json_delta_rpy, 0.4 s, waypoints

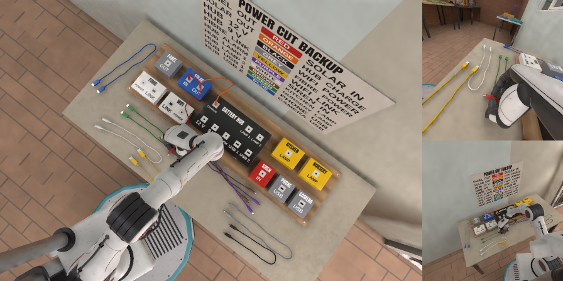R 457 263 0, -33 -9 -94, -28 96 0, 0, tips 25 51 154, 26 79 156, 9 62 101, -14 57 90, -30 56 81. Base. Camera 529 49 1277, 7 13 -99, 86 -51 0

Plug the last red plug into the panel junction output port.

{"arm": {"position": {"x": 0.0, "y": 0.4, "z": -0.9}, "thumb": {"thumb_x": 0.9, "thumb_y": 6.1, "thumb_z": -2.6}, "index": {"index_x": 0.9, "index_y": -5.3, "index_z": -2.7}, "middle": {"middle_x": 0.1, "middle_y": 0.1, "middle_z": -7.1}, "ring": {"ring_x": 0.1, "ring_y": 1.0, "ring_z": -6.6}, "little": {"little_x": 0.2, "little_y": 1.9, "little_z": -5.5}}}
